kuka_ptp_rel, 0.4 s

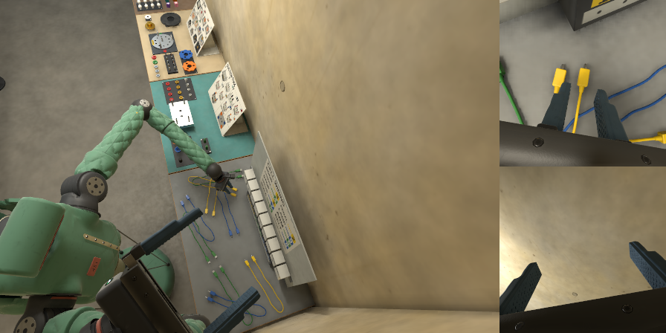R joints 113 1 0 83 42 -102 31, 635 -122 2121, 77 64 0, 59 -72 -36, 110. L joints 33 75 -58 115 55 -45 24, 674 454 915, 46 -18 -87, -36 -93 0, 31. Torso joints 840. Base. Camera 636 -172 2463, 9 45 -89, 100 -1 10

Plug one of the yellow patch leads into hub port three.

L: PTP_REL {A1 -0.13, A2 -0.33, A3 -0.05, A4 -0.40, A5 -0.18, A6 0.15, A7 -0.10}
